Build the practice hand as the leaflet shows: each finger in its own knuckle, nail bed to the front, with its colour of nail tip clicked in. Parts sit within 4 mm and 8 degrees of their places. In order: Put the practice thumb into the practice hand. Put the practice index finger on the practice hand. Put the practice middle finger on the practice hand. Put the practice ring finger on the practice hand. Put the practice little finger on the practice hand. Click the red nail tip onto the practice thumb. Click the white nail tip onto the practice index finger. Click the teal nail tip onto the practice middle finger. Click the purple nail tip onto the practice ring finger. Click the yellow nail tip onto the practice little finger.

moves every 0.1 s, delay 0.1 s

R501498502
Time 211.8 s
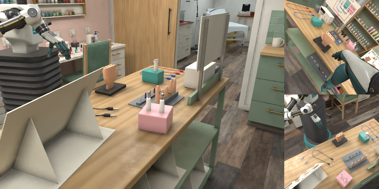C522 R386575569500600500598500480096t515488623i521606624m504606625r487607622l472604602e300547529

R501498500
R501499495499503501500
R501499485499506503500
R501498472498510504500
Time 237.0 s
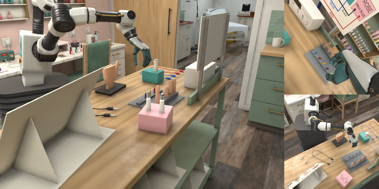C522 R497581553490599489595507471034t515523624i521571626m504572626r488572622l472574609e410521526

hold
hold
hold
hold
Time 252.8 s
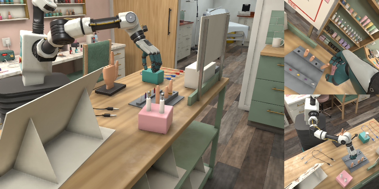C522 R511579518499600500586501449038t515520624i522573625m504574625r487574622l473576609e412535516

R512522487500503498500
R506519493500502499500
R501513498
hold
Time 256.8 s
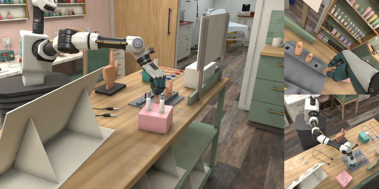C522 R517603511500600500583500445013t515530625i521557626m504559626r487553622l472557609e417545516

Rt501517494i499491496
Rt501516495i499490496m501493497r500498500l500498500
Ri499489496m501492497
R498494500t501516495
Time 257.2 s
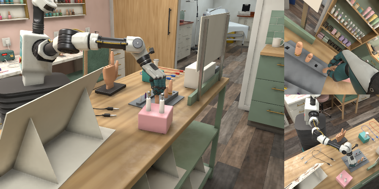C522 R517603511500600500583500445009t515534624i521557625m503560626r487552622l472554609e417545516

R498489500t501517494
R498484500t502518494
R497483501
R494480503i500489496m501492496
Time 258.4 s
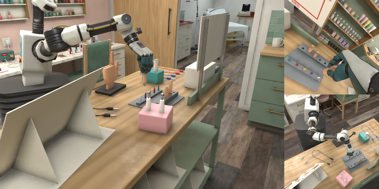C522 R501580527501600500585499447008t515535624i522555626m503560626r487551622l472553609e406543509

R461481540500498501500
R459483540500498501500
R457485541500498501500
R457486541500498500500
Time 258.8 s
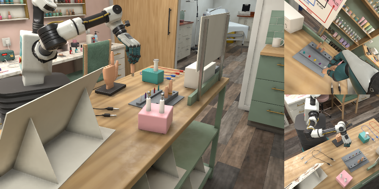C522 R486573543501600500586499449008t515535624i522555625m503560626r487551622l472553609e401538508

R459486541500498500500
R460486541501498501500m501489495
R460487540501498501500
R464491536501498501500
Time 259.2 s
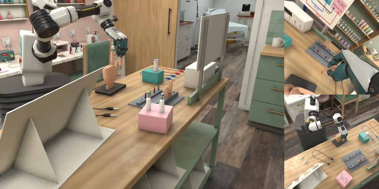C522 R469568559501600499587499451008t515535624i522555625m503560626r487551622l472553609e393524513

R469495532501498501500
R476499526
R481502521501499500500
R487503514
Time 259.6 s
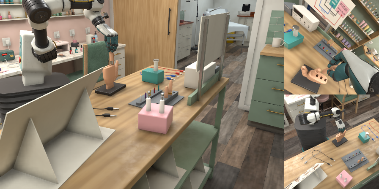C522 R457566572500600499588499453007t515535624i522554625m503560626r487551622l472553609e384510522

hold
R497499502
Rm502488494
R499498501500499500500
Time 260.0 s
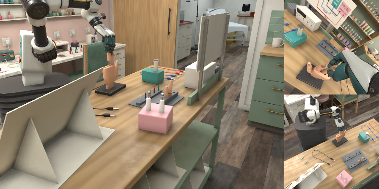C522 R454567575500600500589500454007t515535624i522554625m503560626r487551622l472553609e382508524

hold
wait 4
R499498501
hold
hold
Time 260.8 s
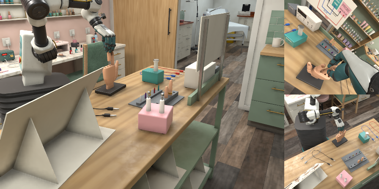C522 R454567575500600500589500455007t515535624i522554625m504560626r487551622l472553609e382508524

hold
R500499502499501500500
R502499503497502500500
R502499504497502500500
R500501503
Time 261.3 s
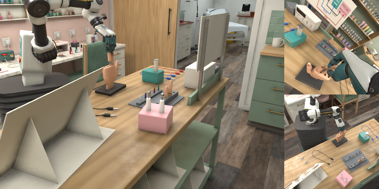C522 R455567575500600498588499453007t515535624i522554625m504560626r487551622l472553609e382506527

R499503501
R498504500
R498504500
R499504500
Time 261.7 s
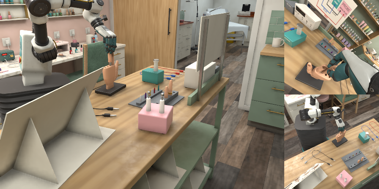C522 R455569576500600497588499453007t515535624i522554625m504560626r487551622l472553609e383505528

R499504500m501487493
R498503500
R498503501
R498504501
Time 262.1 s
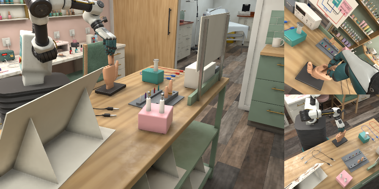C522 R455571576500600497588499453007t515535624i522554625m503560626r487551622l472553609e384506527

R499505501
R499504501
R498503501
R498501501
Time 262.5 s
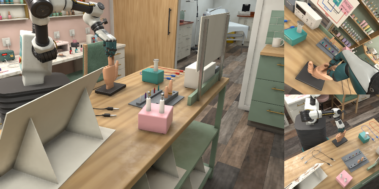C522 R455574576500600497588499453007t515535624i522554625m503560626r487551622l472553609e385506527

hold
hold
Rt502516495i499492497m501489495
Rt501506498i499497499m501496498
Rt500499500i500501500m500501500r500501500l500501500
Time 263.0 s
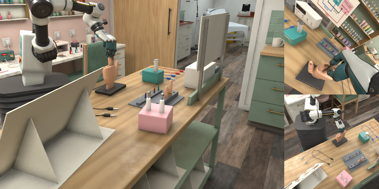C522 R455574576500600497588499453007t515535624i522554625m503560626r487551622l472553609e386507527

Rt500497500i500503500m500503500r500503500l500503500
Rt500496500i500505500m500505500r500506500l500506500
Rt500485500i501518500m500510499r500521500l499518500
Rt500488500i500518500m500512499r500518500l499516501
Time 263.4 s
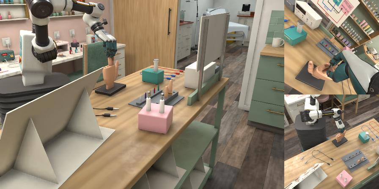C522 R455574576500600497588499453016t515531624i522558625m503565626r487555622l472557609e386507527

Ri499512500m501507500r501512499
Rr500506499l501507500
hold
hold
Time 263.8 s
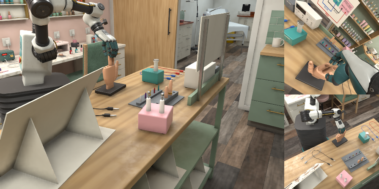C522 R455574576500600497588499453039t515520624i521573625m504574625r488572621l472573610e386507527

hold
R498497501
R499489501
R500480500
R499475501
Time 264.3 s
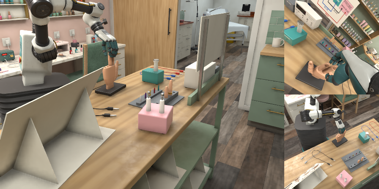C522 R455573576500600497588499453039t515520624i521573625m504574625r487574621l472575610e385506527

R499475502
R501474501
R505473498
R517478492499501501500
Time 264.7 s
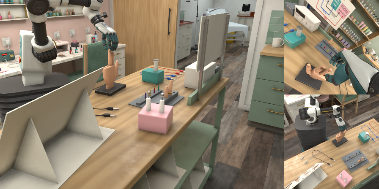C522 R455563576500600497588498453039t515520624i521573625m504574625r487574621l472575610e381503530

R530485485
R542494481498502501500
R548498478498502501500
R550503478498502501500
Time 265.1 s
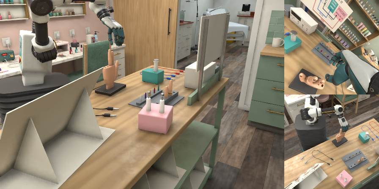C522 R467557570499600496587499451039t515520624i521573625m504574625r487574621l472575610e386504530

R550507478
R548510478498501500500
R547511478498502500500
R546513479498502500500
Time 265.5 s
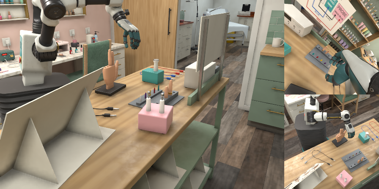C522 R487560561496600494586500450039t515520624i521573625m504574625r487574621l472575609e400509533

R547515480498502500500
R547517480498501500500
R547519482498501500500
R546522482498501500500
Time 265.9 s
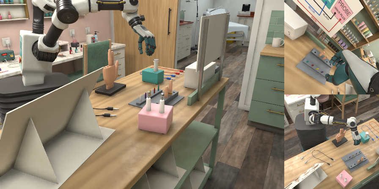C522 R507567552494599492585501447039t515520624i521573625m504574625r487574621l472575609e414514539

R544523482498502500500
R542526482
R538528484499501499500
R530529488499501499500
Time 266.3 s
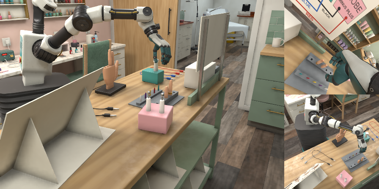C522 R526577544492599490584501445039t515520624i521573625m504574625r487574621l472575609e429525548

R523527492499501499500
R514524496
R506520498499500500500
R500511500
